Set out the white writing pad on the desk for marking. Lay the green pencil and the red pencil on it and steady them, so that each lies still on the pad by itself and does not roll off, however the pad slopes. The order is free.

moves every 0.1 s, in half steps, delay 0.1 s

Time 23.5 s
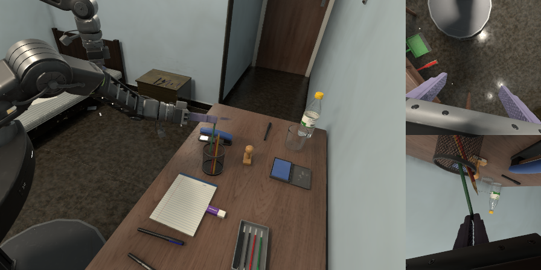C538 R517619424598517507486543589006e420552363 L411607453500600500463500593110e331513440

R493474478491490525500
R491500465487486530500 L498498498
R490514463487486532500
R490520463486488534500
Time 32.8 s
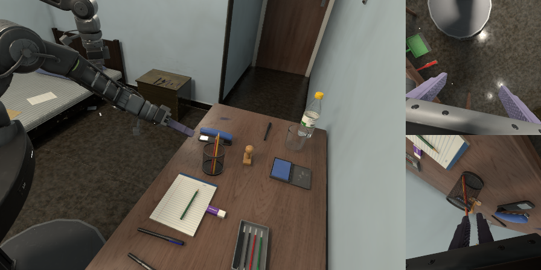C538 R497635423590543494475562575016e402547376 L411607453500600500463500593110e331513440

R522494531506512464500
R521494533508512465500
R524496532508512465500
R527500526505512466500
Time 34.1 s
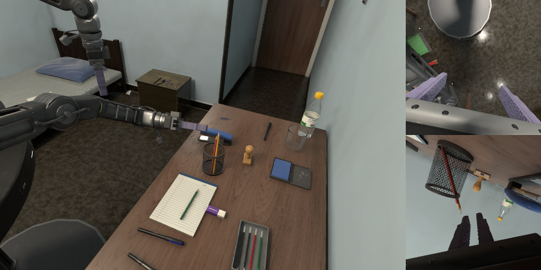C538 R510636433598500479517557580016e403592387 L411607453500600500463500593110e331513440

R499498496
hold
hold
R504492482
R507488467
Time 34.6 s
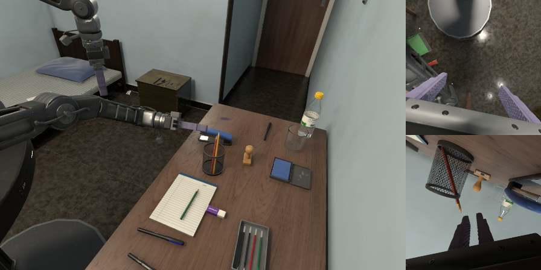C538 R510636433598500479517557580016e403592387 L411607453500600500463500593110e331513440

R516490454
R524494448
R526502456
R524508475
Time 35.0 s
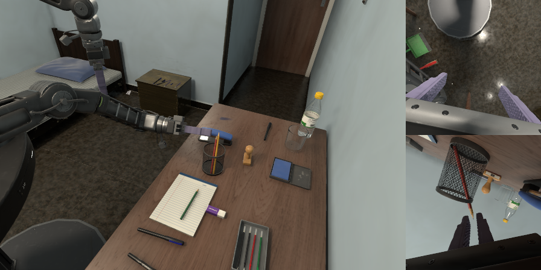C538 R515634423598500479517557580016e405583386 L411607453500600500463500593110e331513440

R513506488
R503500495
R498498498
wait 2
R503502495
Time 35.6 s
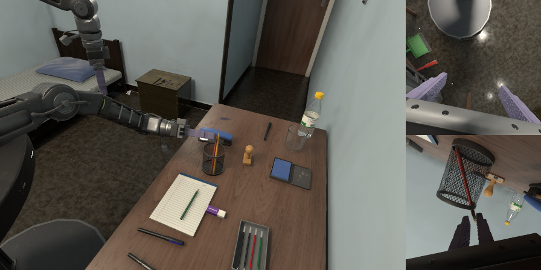C538 R517636421598500479517557580016e406583385 L411607453500600500463500593110e331513440

R508504493500500502500
R510504492
R508504492
R506504493
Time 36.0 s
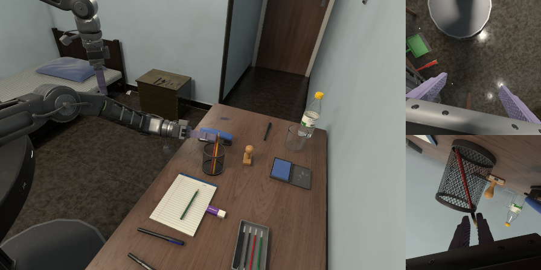C538 R519637420598501479517557580016e407584385 L411607453500600500463500593110e331513440

hold
hold
R498496498500500500484
hold
hold
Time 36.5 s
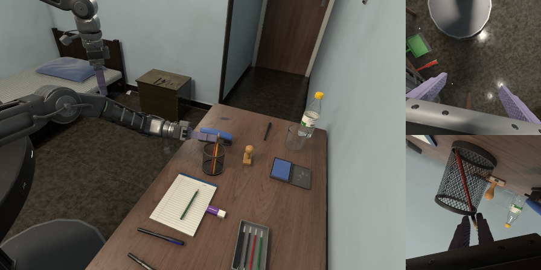C538 R520637420598501479517558580016e408585385 L411607453500600500463500593110e331513440

hold
hold
hold
hold
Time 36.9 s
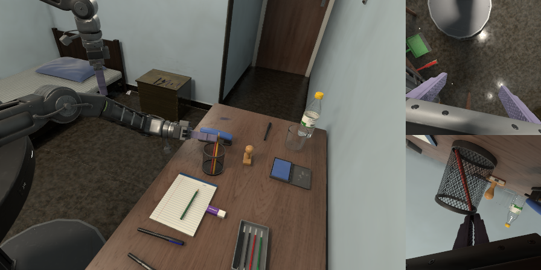C538 R520637420598501479517558580006e408585385 L411607453500600500463500593110e331513440

hold
R497482503
R495460511
R496434520
R499414524
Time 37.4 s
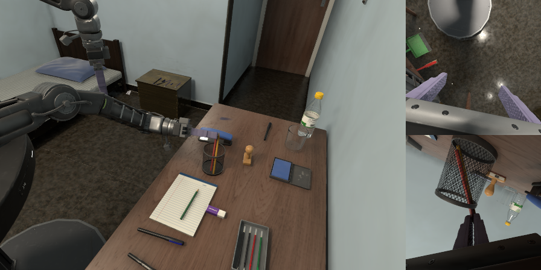C538 R519633421598501479517558580006e407582385 L411607453500600500463500593110e331513440

R500400527
R499402524499498504500
R493436505497494516500
R490476481496490528500
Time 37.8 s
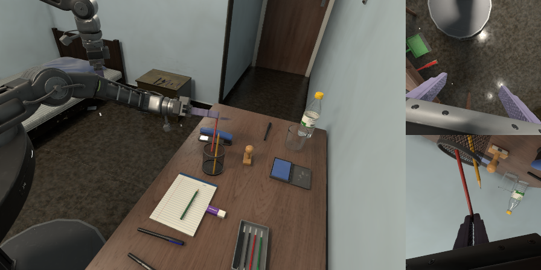C538 R519616427598502479516558580006e405570384 L411607453500600500463500593110e331513440

R486500470495488534500e503404456
R483508466494488536500
R483512464494488538500
R483514464494488538500
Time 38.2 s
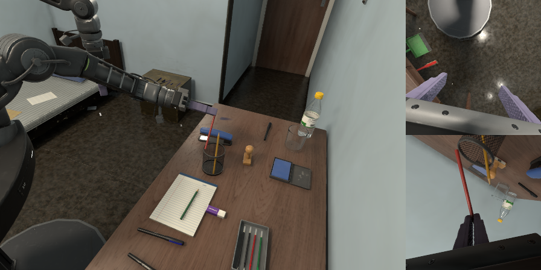C538 R517612422596524488494563578006e405550376 L411607453500600500463500593110e331513440

R481514463494486536500
R481514465494486536500
R481516463494488536500
R481516465494488536500
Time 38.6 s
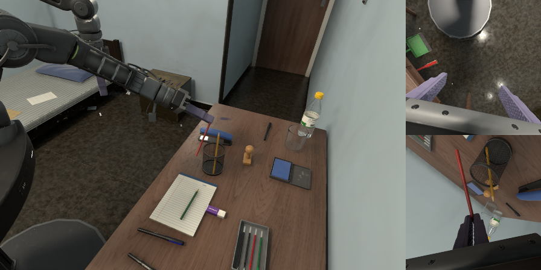C538 R513615415587549495469561573006e407537363 L411607453500600500463500593110e331513440

R479520465494488536500
R479522465494486538500
R479524463494486538500
R479526463494486536500
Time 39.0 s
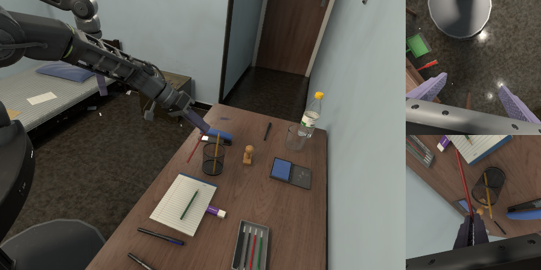C538 R508620408571570500447553566006e412531350 L411607453500600500463500593110e331513440

R477530464494486536500
R477532464492488535500
R479532465493488533500
R479532467495488532500
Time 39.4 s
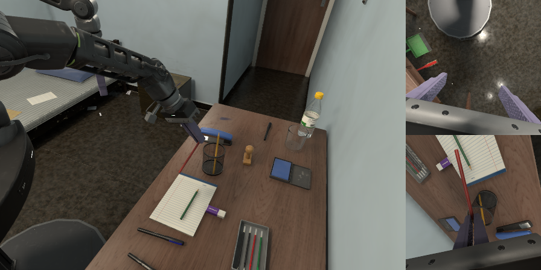C538 R504626400550586503428540557006e418533340 L411607453500600500463500593110e331513440

R483524474496490526500
R488514481496494518500
hold
R497500497500500502500
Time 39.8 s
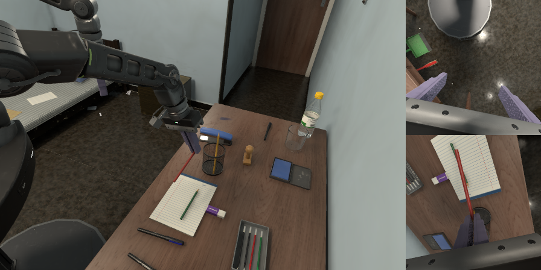C538 R500632395532595503418527551006e423537335 L411607453500600500463500593110e331513440

hold
hold
R495512493499498506500
R491530486497494512500
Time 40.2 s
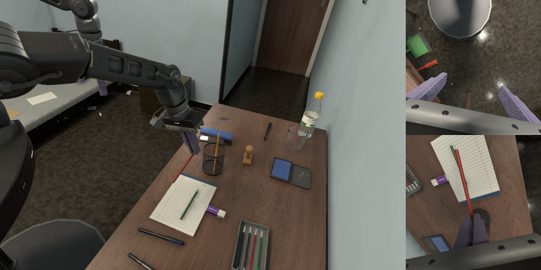C538 R500632394531595503418526551006e424537335 L411607453500600500463500593110e331513440

R487554477498492520500
R482570471496490528500
R481580467495488532500
R480582469496488530500
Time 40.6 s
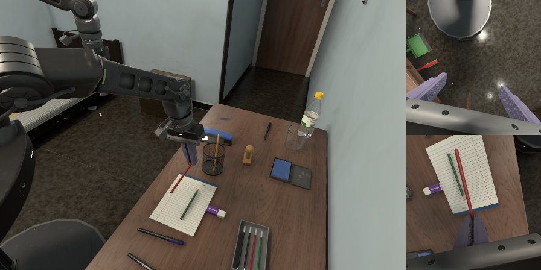C538 R497643390517599501412515545006e429544335 L411607453500600500463500593110e331513440

R485576476497492522500
R490566488497496512500
R495546493
R497528497500500500515
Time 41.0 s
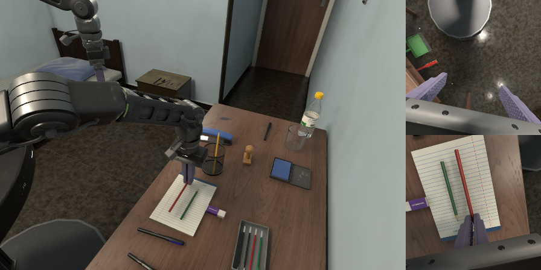C538 R495658385500600499408501539006e436557336 L411607453500600500463500593110e331513440

R498512498500500500510
hold
hold
R498498500
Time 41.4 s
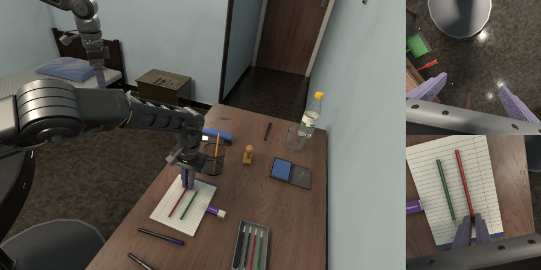C538 R494664385499600499408500539015e436559336 L411607453500600500463500593110e331513440

hold
R498498500
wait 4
R498498502
hold
hold
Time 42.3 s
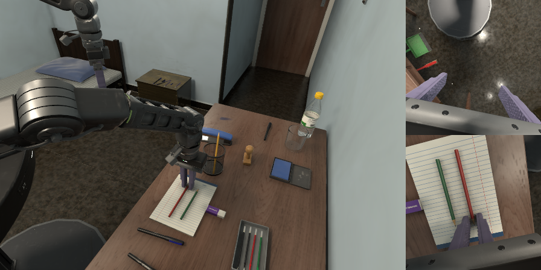C538 R494664385499600499408500539016e436559336 L411607453500600500463500593110e331513440

hold
R498484498
R497468497500500500540
R489446494500500500540
R480430488500500500540
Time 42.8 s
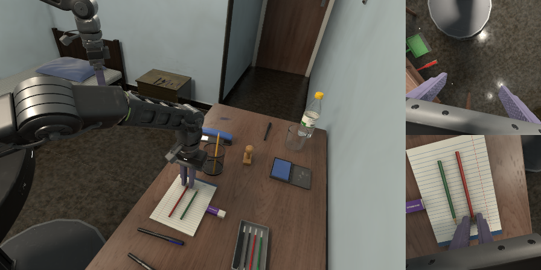C538 R494661385499600499408500539016e436557336 L411607453500600500463500593110e331513440

R471420481500500500540
R464416476500500500540
R462420475500500500540e472446461
R466428478500500502540e473456465
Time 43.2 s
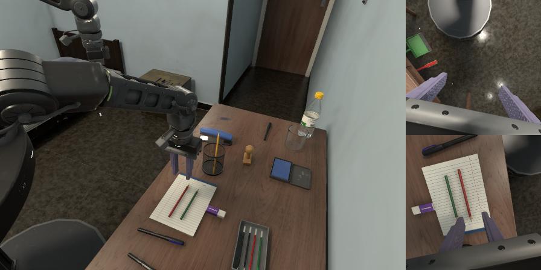C538 R489644381500600499408501539041e430544329 L411607453500600500463500593110e331513440

R475446482500500502540
R482462488500500502540
R491482494500500502540
R497494497500500500533
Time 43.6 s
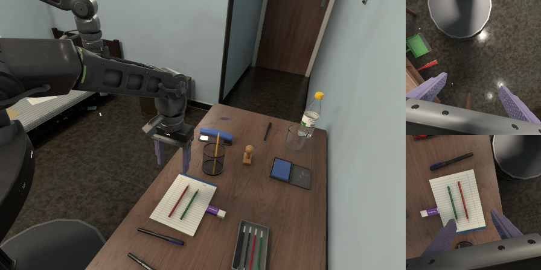C538 R483632378500600499408500539077e425536324 L411607453500600500463500593110e332513440

hold
hold
hold
hold
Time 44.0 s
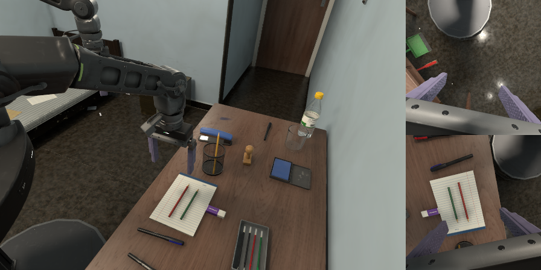C538 R483632377500600499408500539110e424535323 L411607453500600500463500593110e331513440

hold
hold
hold
hold
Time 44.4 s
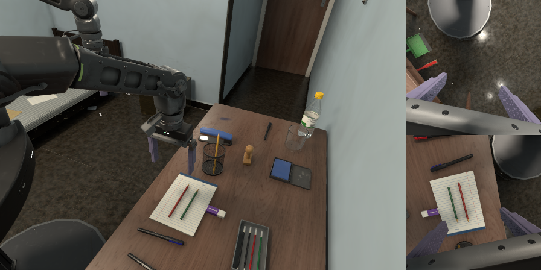C538 R483632377500600499408500539110e424535323 L411607453500600500463500593110e331513440

hold
hold
hold
hold
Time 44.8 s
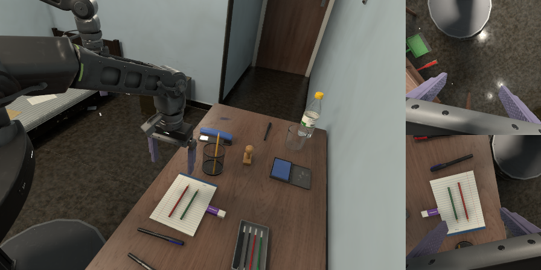C538 R483632377500600499408500539110e424535323 L411607453500600500463500593110e331513440

done
